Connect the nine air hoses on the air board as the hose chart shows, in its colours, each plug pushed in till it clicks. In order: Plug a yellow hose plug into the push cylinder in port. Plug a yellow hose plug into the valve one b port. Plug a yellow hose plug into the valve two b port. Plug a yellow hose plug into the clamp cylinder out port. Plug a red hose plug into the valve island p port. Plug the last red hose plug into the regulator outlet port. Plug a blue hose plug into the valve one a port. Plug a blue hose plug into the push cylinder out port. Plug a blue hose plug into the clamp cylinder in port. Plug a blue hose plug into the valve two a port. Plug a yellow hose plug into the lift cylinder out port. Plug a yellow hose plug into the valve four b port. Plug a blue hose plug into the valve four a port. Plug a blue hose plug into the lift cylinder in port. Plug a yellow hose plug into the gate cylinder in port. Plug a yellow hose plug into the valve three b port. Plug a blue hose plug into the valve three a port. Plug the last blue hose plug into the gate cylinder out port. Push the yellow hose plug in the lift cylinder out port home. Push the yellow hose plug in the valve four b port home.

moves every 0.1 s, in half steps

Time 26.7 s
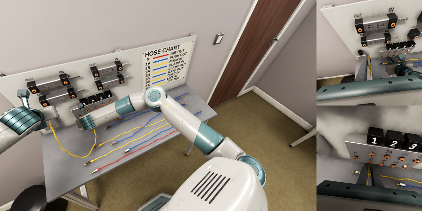C550 R397701385464571560586500551014e501625359 L378645346465571561587500550014e375594225

R490500525
R491500524
hold
R493500518
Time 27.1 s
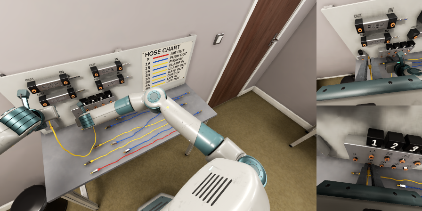C550 R397701386465572560586500551014e500626358 L378644346464571561587500550014e375594225

hold
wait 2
R496500515
R497500510503500502514
R497500510502500504513
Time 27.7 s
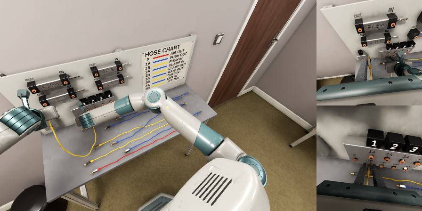C550 R396701388465571560586500550028e500626358 L378645346465571561587500550014e375594225

R499502507
hold
R507492495
R514478483502500501500
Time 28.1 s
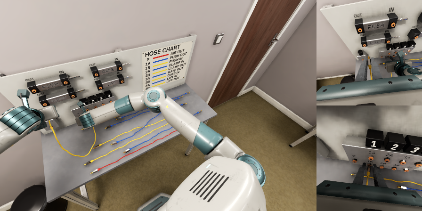C550 R396701388464571560586501550027e501626358 L378645347465571561587500550014e375594225

R522462466 L506496502
R535440446503502500500 L510490510
R546424429 L519480521
R550418427500504500500 L539462541e520464549
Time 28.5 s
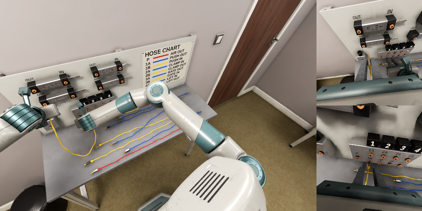C550 R401692379464570562587501550027e503618359 L379643349465571561587500550014e376593227

R554422438500508500500 L557444563e531448573
R571444469500518500500 L569434583e543440593
R590466503498526499500 L573434594e549444603
R597490532498532499500 L573444591e548454600
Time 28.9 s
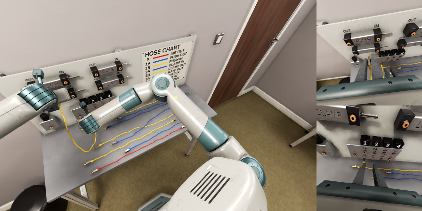C550 R413683375470570565591501542027e507609361 L389633362465571561587501550014e382584240

R592502548498534499500 L566456584e546464590
R572508545501528498500 L544474563e533480567
R549508529501518498500 L519488546
R527504514501510498500 L503496525
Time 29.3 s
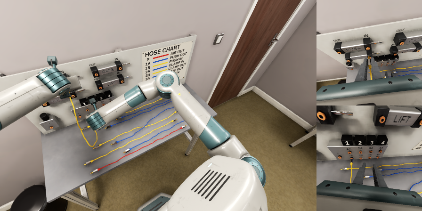C550 R423685382479570568596500528027e512608364 L395630373464571560587501550014e388579252

R513502506
hold
L503498500501500498500
hold
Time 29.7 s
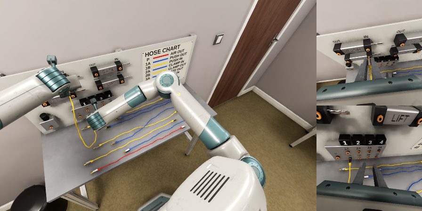C550 R424685382481570569596500527027e512608365 L395630373465571561587500550014e388579253

hold
L497494513
L490490525
L488490531
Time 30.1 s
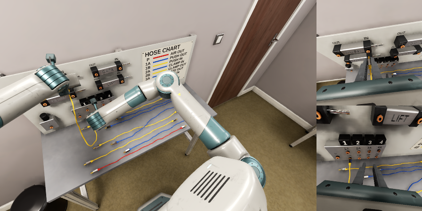C550 R424685382481570569596500527027e512608365 L394629376465571561587499550014e388580254

L486494530
L488494524
L491496518500500500500
L494496513
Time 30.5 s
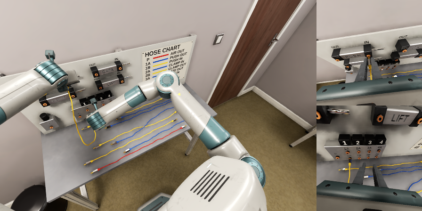C550 R424685382481570569596500527027e512608365 L391629380465571561587499550014e389580257

L497498510
hold
L501496506
hold
hold
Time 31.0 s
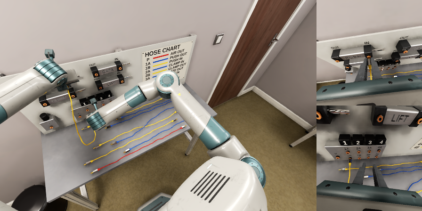C550 R424685382481570569596500527027e512608364 L391629381466572560587499550014e389581259

hold
L497496510
L492496519
L488496524
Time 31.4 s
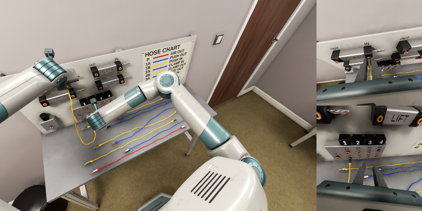C550 R424685382481570569596500527027e512608365 L390629382466572560587499550014e389581260

L491496524
L490496522
L493496518
R502500501
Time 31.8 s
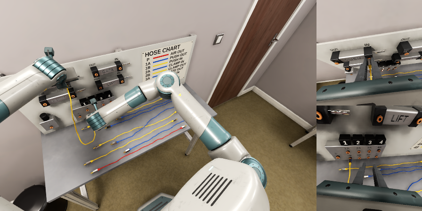C550 R424685382481570569596500527027e512608364 L389629383466573559587500550014e390582261

hold
hold
L496496512
L498496509505500504514
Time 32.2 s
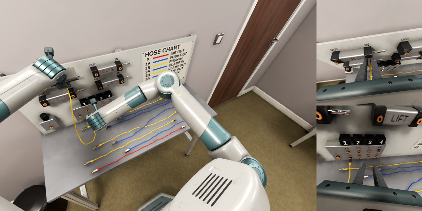C550 R424685382481570569596500527027e512608364 L389629383466573559587500550014e390582262

L498496509505500504513
hold
hold
R506496499 L504496498
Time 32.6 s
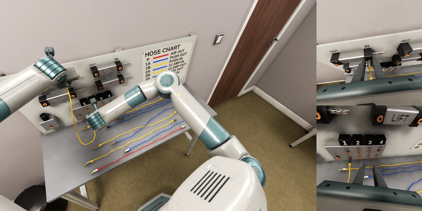C550 R424685382481570569596500527027e512608365 L389628384465572561587500550027e390582261

R524502509500506500500 L511484486
R547508522499512502500 L521468473e504480483
R577516538499520502500 L538456462
R600522551500526500503 L551458459502498501507
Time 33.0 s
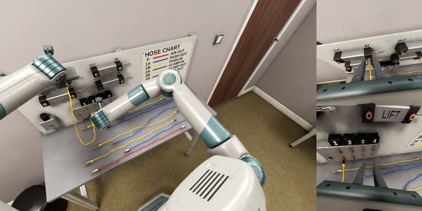C550 R432687386485570570598501520030e515608367 L392624380465571561587500550027e390579259

R613526567500532500500 L559492471500492500500
R617526578500536500493e551512536 L561532487500488500512
R618528584498538499500 L560572502500482500500
R619528585498540499500 L555598508500480500500
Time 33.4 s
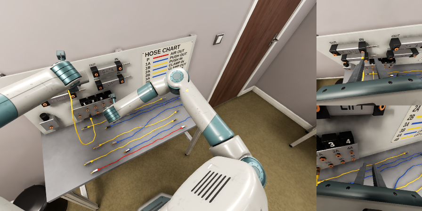C550 R450692399499571571600500500023e524610373 L401629378460571559583500556040e393576260

R617526581500540500500 L545614508500476500500e527520575
R617524578500540500500 L538624507498472499500e529528582
R617526575500542500500 L524626509500470500500e531536589
R618530574500542500500 L514628511500468500500
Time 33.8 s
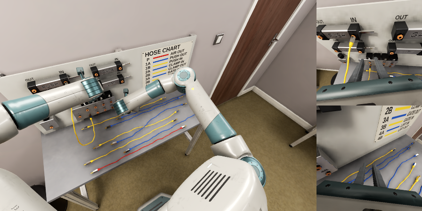C550 R469696412515571569597501478023e534612379 L407650380452571551573500568039e397580272

R618532571501544498500 L506630512500466500500
R616530570501544498500 L503628512500464500500
R613528570501544498500 L504628514500464500500
R612526574500546500500 L510628516500464500500
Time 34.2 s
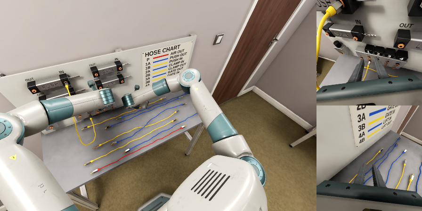C550 R487702425532571563589500454023e542617383 L407671383443571541558500582039e402589287

R608524576500546500500 L516628518500464500500
R610524577500546500500 L523630519500464500500
R610526577500546500500 L528626520502464501500e568598595
R608528576500546500500 L533622519502464501500e574600590
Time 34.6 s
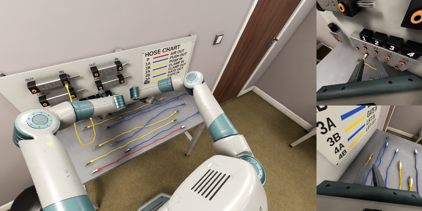C550 R504706438548571552574500432023e548622386 L410693386436571528539500592039e410604302

R606528569500544500500 L538614517502462501500
R601526560501540498500 L540602514500464500500
R579518545503532500500 L531578512500472500500
R555510531503522500500 L518552509500482500500
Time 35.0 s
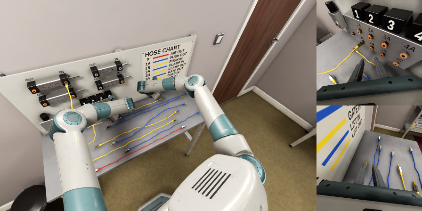C550 R520711448558571540557500418023e552628388 L416709389431571515521500598039e422619314

R529500515 L506528505
hold
R504496498500502500500
hold
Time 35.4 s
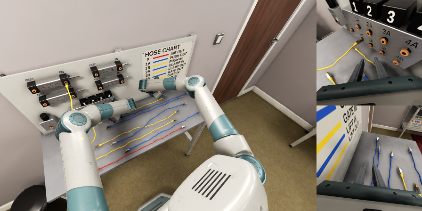C550 R522711450559571539554500416023e553629388 L416711390431571513519500598039e425623317

hold
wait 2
R498496496
R497496495 L497496498
R495496493
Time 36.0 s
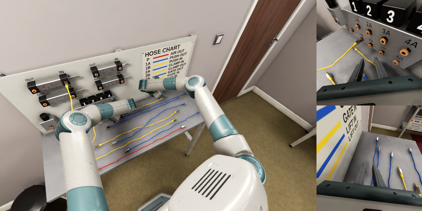C550 R522711450559571538554500416023e553630388 L416711390431571513519500598039e425623317

hold
hold
R500496497
hold
hold
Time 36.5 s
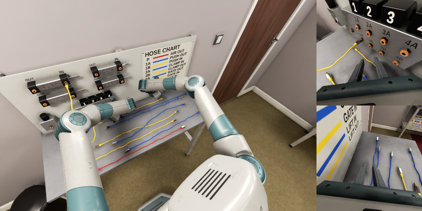C550 R522711449559571538554500416023e552629388 L416711390431571513519500598039e425622316

R489510507501504498500
R482522513501508498500
R480534515
R486536512500506500500
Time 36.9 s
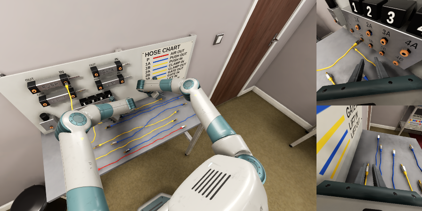C550 R519715452561570536551500414023e547634386 L416711390431571513519500598039e425622316

R493536505
R497530500502500501500
R500520497
hold
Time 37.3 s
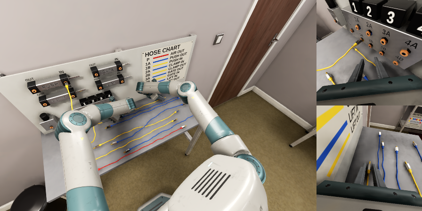C550 R518719452561570536550500414023e544638386 L416711390431571513519500598039e425622316

hold
hold
R501502496500500500477
hold
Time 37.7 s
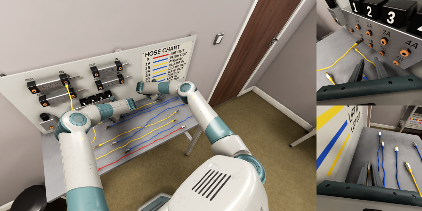C550 R518719452561570536551500414014e544638386 L416711390431571513519500598039e425622316

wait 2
R502500497
R507492501
R518484507
R543480519 L500498497
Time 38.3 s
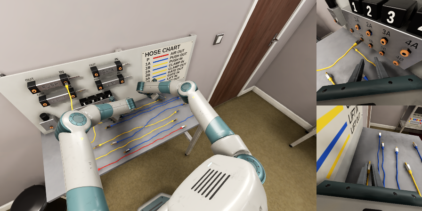C550 R520718453561570536551500414014e545638386 L416711390431571513519500598039e425623316

R568482534
R588488544
R598492550
R601494553
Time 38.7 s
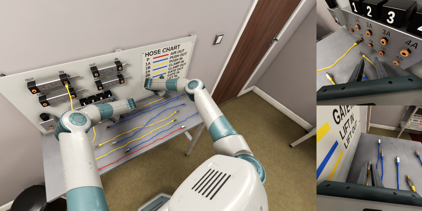C550 R534717461561570536551500414014e554636388 L416711390431571513519500598039e425622316

R603496551
R593496546
R582496542
R559496532
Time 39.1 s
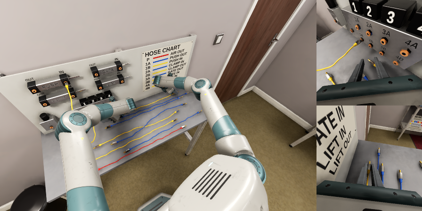C550 R548717469561570536550500414014e564636390 L416711390431571513519500598039e425622316

R535496517
R501502496
R473504479
R467504477
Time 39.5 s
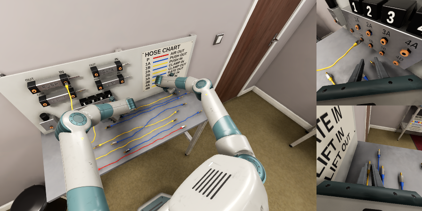C550 R549718469561570536551500414014e565636390 L416711390431571513519500598039e425622316

R478502483
hold
hold
hold
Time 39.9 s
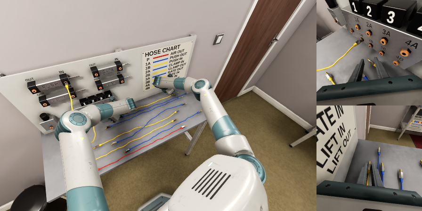C550 R547718468561570536551500414014e564636390 L416711390431571513519500598039e425622316

hold
L495510509500502500500
L494522521500504500500
L494534521
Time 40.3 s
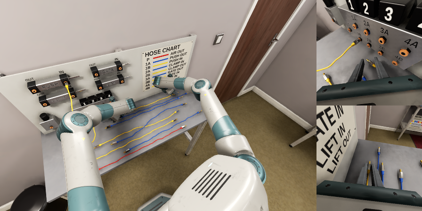C550 R547718468561570536551500414014e564636390 L415713392431571514520500598039e425624317

L496536515502504501500
R500496497 L498534506
L497528500
L497518498
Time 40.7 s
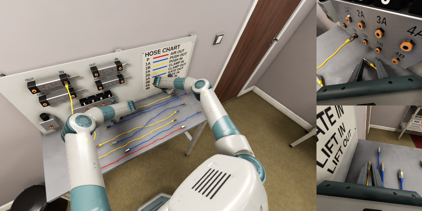C550 R547718468561570536551500414014e564636390 L415719394431571515521500598039e427629318

hold
hold
hold
L500502497500500497461
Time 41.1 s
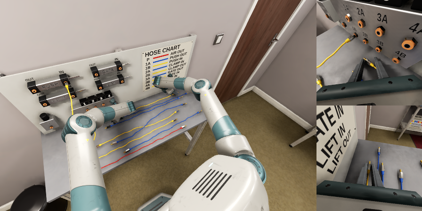C550 R547718468561570536551500414014e564636390 L415719394431570515521500598039e427629318

hold
hold
hold
hold
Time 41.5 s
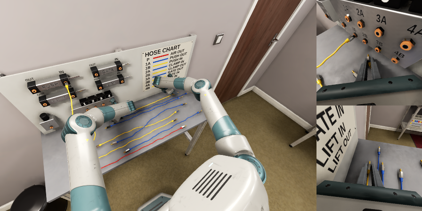C550 R546718468561571536551500414014e564636390 L415719394431571516521499598013e427629318

hold
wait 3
R502482497 L498490493
R502468494 L501472493500496500500
R504448483500496500500 L508452483500486500500
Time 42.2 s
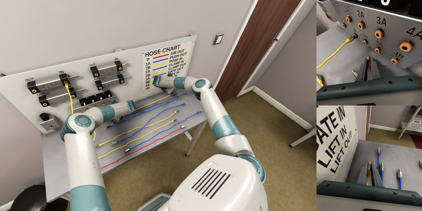C550 R546716468561571536551500414014e564635390 L416717394432571515520499598013e427628318

R505436471500492500500 L516434477499478502500
R505430471500488500500 L519428477499478502500
R499432476500484500500 L514428483
R487444484500484500500 L503438490500498500500
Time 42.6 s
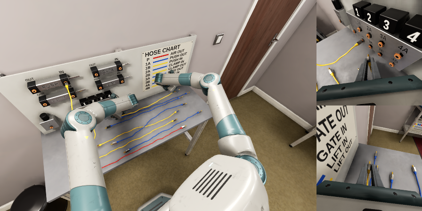C550 R547705464558571541557501418014e572626390 L418706391430571507510500599013e429623318

R479456491500486500500 L495450493500506500500
R481472492 L494468495
L495482496
hold
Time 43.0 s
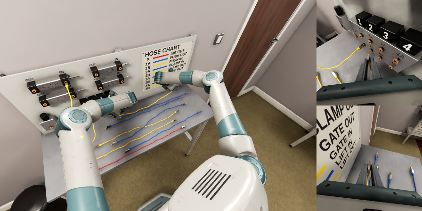C550 R544701463556571543561500421014e574623390 L417701391430571509513500599013e427618317

hold
hold
hold
R485486490501494498500e490490497 L493478489500506500500
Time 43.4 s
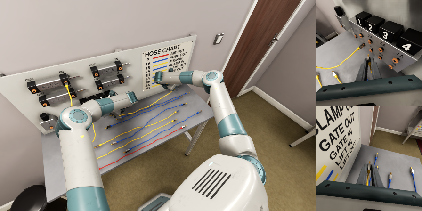C550 R544701463556571543561501421014e574622390 L418701391430571509513500599013e427618317

R468474479501486498500 L486458479500510500500
R444460461500474500500 L480428458501512498500
R427450441500464500500 L476408440501512498500
R413446426500458500500 L477396423500510500500
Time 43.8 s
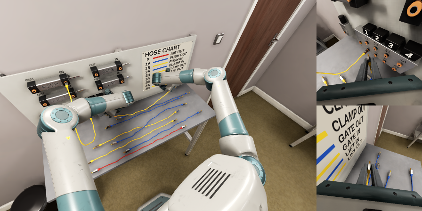C550 R535696457549570552573501431014e575617389 L414690384431571515520499598013e420609311

R406448420498456499500 L481392415498510499500
R399456415498456499500 L483392409497512500500
R394464415498456499500 L484394408498514499500e446414414
R388474413500456500500 L488398406500518500500
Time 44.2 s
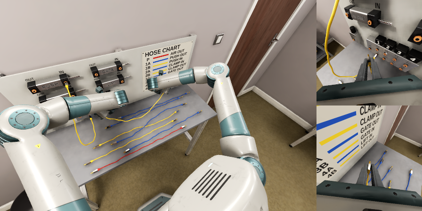C550 R519689443534570562587500452014e574610388 L412673371433571520528499596013e410594297

R384480415500456500500 L494402408500520500500
R378488418500458500500e441482491 L499408412499526502500
R372492423500460500500 L498416419497528500500
R370500429499464502500 L496424428497532500500
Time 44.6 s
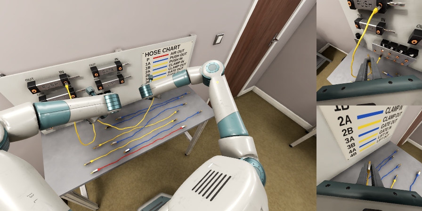C550 R499687430519570569596500473014e566606386 L412658357436571530542499591013e402582280

R370506432499464502500 L493434435498532499500
R370512435500466500500 L489442443500532500500
R370514435500466500500 L483450451500532500500
R370514432500466500500 L474458459500530500500
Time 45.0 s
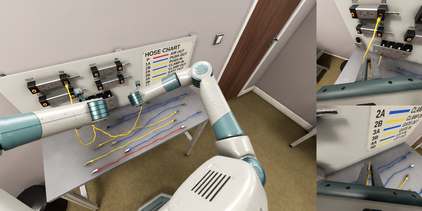C550 R477689420506570571600500492014e553607384 L409649348443571541558500581013e393577263

R373516432499466502500 L465466470500526500500e454508410
R374520430499466502500 L455474479500524500500e456516417
R376524431500468503500 L447480486500522500500
R376526431502468501500 L439484493500520500500
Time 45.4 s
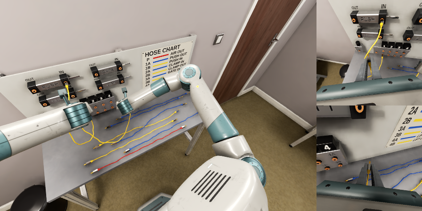C550 R457693408493571571599500511014e539609381 L402645344449571549569500573013e386579248

R377526430500468500500 L434490496500518500500
R375520426500466500500 L428496501502518501500
R375518423499466502500 L422502502502518501500
R377514423500466503500e424518460 L416510502502518501500
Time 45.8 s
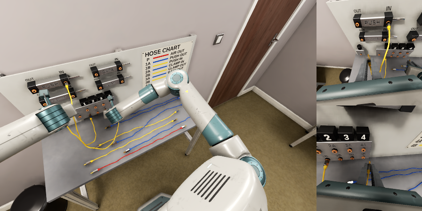C550 R436696396480571568596500528014e525614375 L389645344455571554576499565013e380586236

R382512424500464503500 L413518503500520500500
R389510427502464501500 L419526502502522501500e471554444
R399512435500466500500 L430532501502526501500
R426516459499476502500 L455524502502522501500
